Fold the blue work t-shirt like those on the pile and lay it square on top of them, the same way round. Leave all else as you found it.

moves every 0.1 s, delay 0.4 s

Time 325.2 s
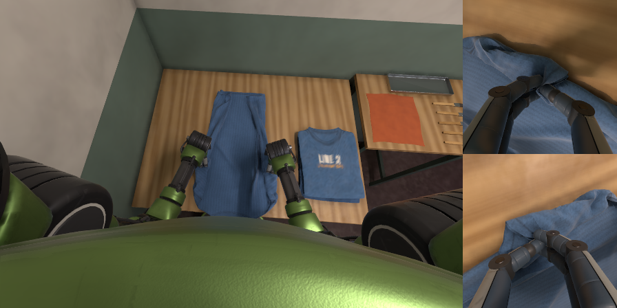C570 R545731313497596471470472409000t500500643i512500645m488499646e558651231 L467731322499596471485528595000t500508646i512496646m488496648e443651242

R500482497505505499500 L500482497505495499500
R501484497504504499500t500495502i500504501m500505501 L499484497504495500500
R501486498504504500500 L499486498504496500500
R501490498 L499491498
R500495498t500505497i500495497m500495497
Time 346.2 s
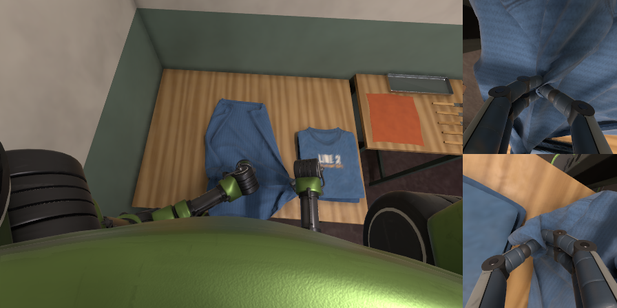C570 R571721292489598485411483458000t500494643i512508645m488507645e552646209 L515723298508599491498509600000t500507646i512496646m488496648e437651244

L502511498501503499500
L502509499
L500506499500502499500
L500502499
hold
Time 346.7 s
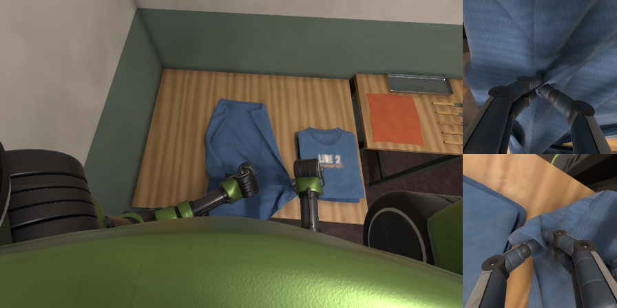C570 R571721292489598485411483458000t500494643i512508645m488507645e552646209 L518729297509599492503507600000t500507646i512496646m488496648e438651245

hold
hold
hold
hold
hold
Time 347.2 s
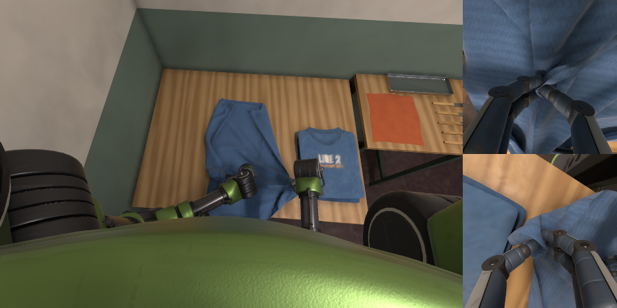C570 R571721292489598485411483458000t500494643i512508645m488507645e552646209 L518731297510599492505507600000t500507646i512496646m488496648e438651245

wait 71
L496495500500499501500
L493491500500497501500
L489488500499496501500
L487487501499496502500
L485486501499496502500
L483485501499496502500
L480485501499495502500
L478484501499495502500
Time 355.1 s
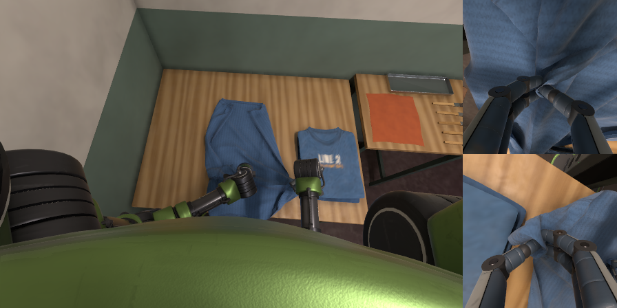C570 R571721292489598485411483458000t500494643i512508645m488507645e552646209 L515727297509599492501508600000t500507646i512496646m488496648e436651244

L476485500498494503500
L475484501498494503500
L472485501498493503500
L470485502499491503500
L466486502499489502500
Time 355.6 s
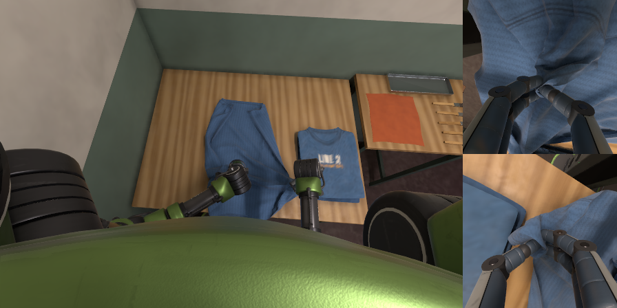C570 R571721292489598485411483458000t500494643i512508645m488507645e552646209 L506720298507599490493510599000t500507646i512496646m488496648e431650240

L463486502498488502500
L459488502498487502500
L458488503498487503500
L457490502498487503500
L457490502498487502500
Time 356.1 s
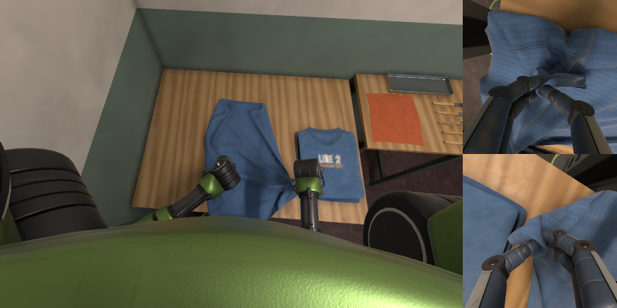C570 R571721292489598485411483458000t500494643i512508645m488507645e552646209 L491714299505599488478513597000t500507646i512496646m488496648e427648233

L459493502498487502500
L461496502499487502500
L463501502499487503500
L464503502498488503500
L466505502498488502500
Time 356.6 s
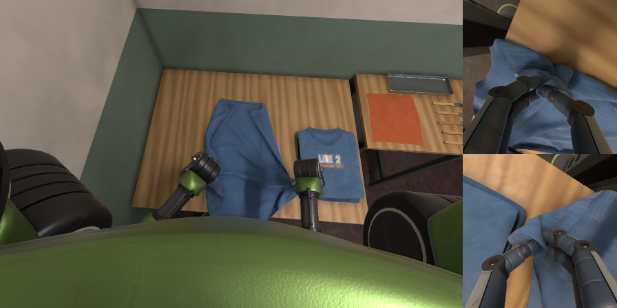C570 R571720292489598485411483458000t500494643i512508645m488507645e552646209 L472709300505599486458515589000t500507646i512496646m488496648e427646222

L468507503499489502500
L471508503499489502500
L473509503499490502500
L475510502499491502500
L477510502499492502500
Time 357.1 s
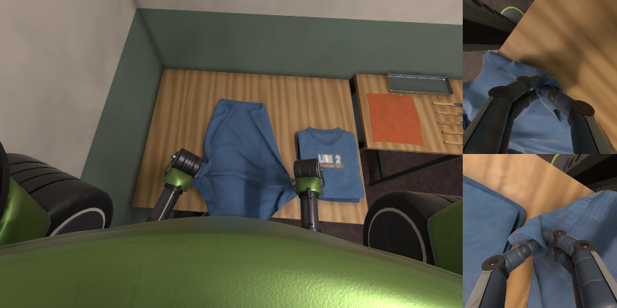C570 R571720292489598485411483458000t500494643i512508645m488507645e552646209 L456711301505599484441516579000t500507646i512496646m488496648e434645216

L480510502499492502500
L483509501499493501500
L489506500
hold
L499500500500500501500
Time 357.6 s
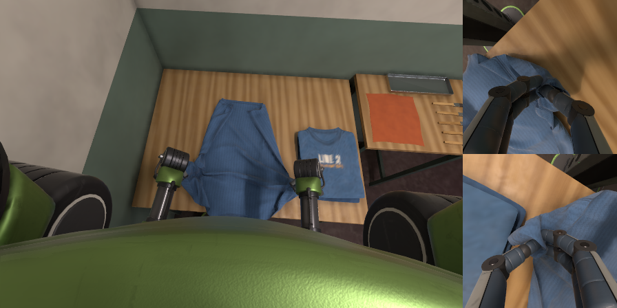C570 R571720292489598485411483458000t500494643i512508645m488507645e552646209 L444715303506598483430516569000t500507646i512496646m488495648e440645216

hold
hold
hold
L505496499500502500500
L510492498501504499500
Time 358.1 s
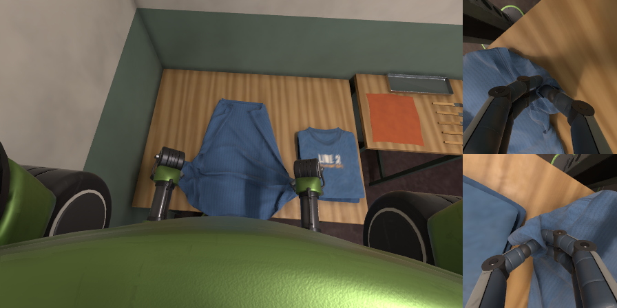C570 R571720292489598485411483458000t500494643i512508645m488507645e552646209 L442717303505598482427516567000t500507646i512496646m488495648e442646217

L514489497501505499500
L517489497501506499500
L519489496501507499500
L522489496501508499500
L524489496501509499500
L526489496500509499500
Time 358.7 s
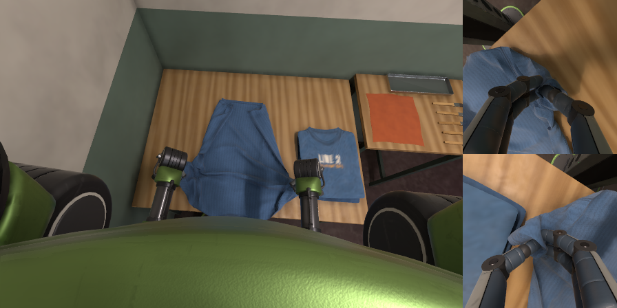C570 R571720292489598485411483458000t500494643i512508645m488507645e552646209 L445714302505598483431516570000t500507646i512496646m488495648e439645215

L528491496500509498500
L530492496501510498500
L532495495501511498500
L534498494501511498500
L538501493501511498500
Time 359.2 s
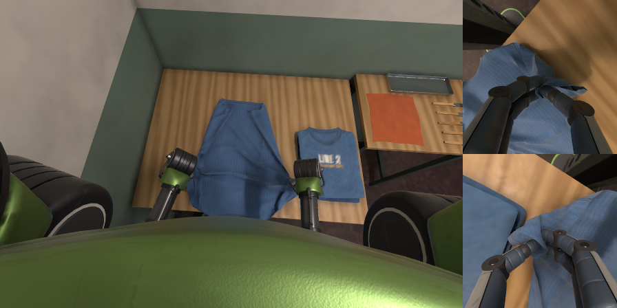C570 R571720293489598485411483458000t500494643i512508645m488507645e552646209 L456709301504599483441516579000t500507646i512496646m488495648e432645217

L541502493501512498500
L543503492501512499500
L545502492501512498500
L543502492501512498500
L541502493501512498500
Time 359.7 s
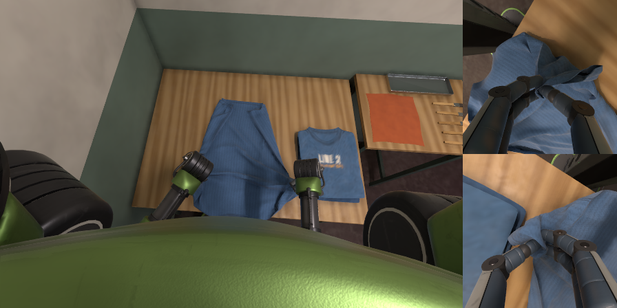C570 R571720293489598485411483458000t500494643i512508645m488507645e552646209 L472708298503599485455515588000t500507646i512496646m488496648e425646224

L537505493501511498500
L535509493501510497500
L532513494501509497500
L530516494501508497500
L528518495502508497500
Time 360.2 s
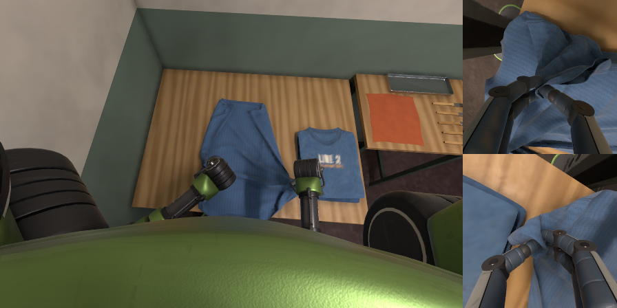C570 R571720292489598485411483458000t500494643i512508645m488507645e552646209 L491709295502599486473514595000t500507646i512496646m488495648e426648235

L526519495502508496500
L523518496502507496500
L519517496501507497500
L516516496501506498500
L515515497501505498500
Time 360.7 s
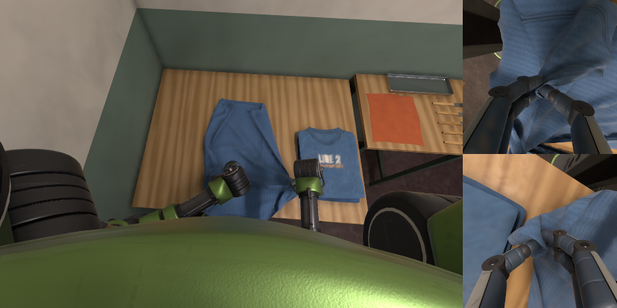C570 R571721292489598485411483458000t500494643i512508645m488507645e552646209 L505716293504599488488512598000t500507646i512496646m488495648e431650241

L512513497501504498500
L511512498501503498500
L509511498501503498500
L508510498501503498500
L506510497500503498500
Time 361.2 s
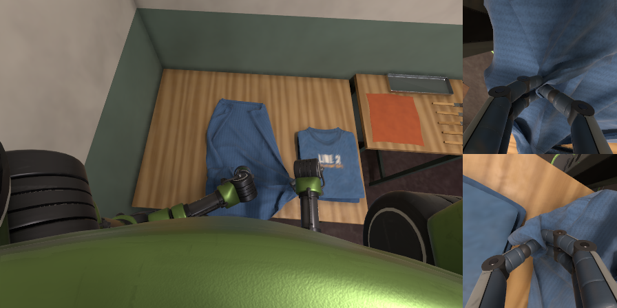C570 R571721292489598485411483458000t500494643i512508645m488507645e552646209 L514724291506599490498511599000t500507646i512496646m488495648e434651244

L505509498500503498500
L504508498
L503507499501502499500
hold
L501502499
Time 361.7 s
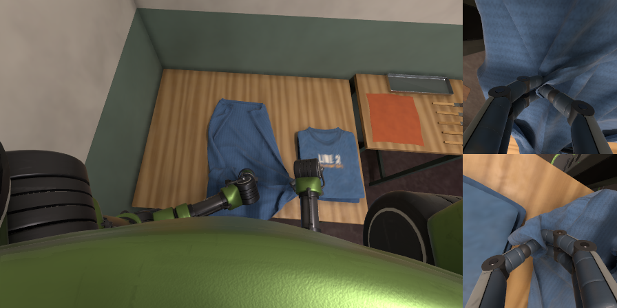C570 R571721292489598485411483458000t500494643i512508645m488507645e552646209 L518729290509599490503510599000t500507646i512496646m488495648e436651245

hold
hold
hold
hold
hold
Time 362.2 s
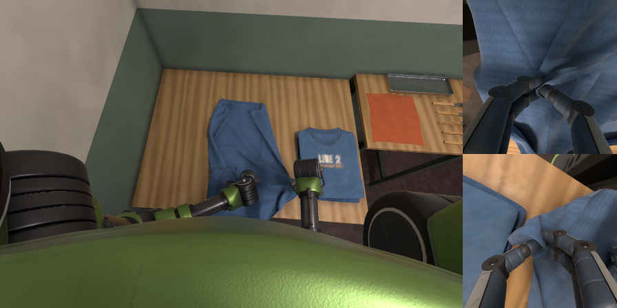C570 R571721292489598485411483458000t500494643i512508645m488507645e552646209 L519731290509599491505509599000t500507646i512496646m488495648e437651245

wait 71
L500504500t500476486i500516492m500520489
L500507500t500496495i500498498m500501496
Lt500517500i500479501m500482499
Lt500530500i500472501m500469499
Lt500532502i500466501m500468500
Lt500521500i500479500
Li500490499m500490499
Lt500503500m500497500
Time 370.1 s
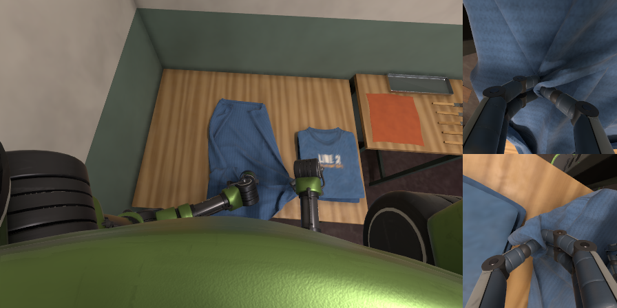C570 R571721292489598485411483458000t500494643i512508645m488507645e552646209 L519733290510599491505509599021t500520645i512481647m488482647e437651245

L499497499
L499494499
L499491500500499500500
L499489500
L499487501
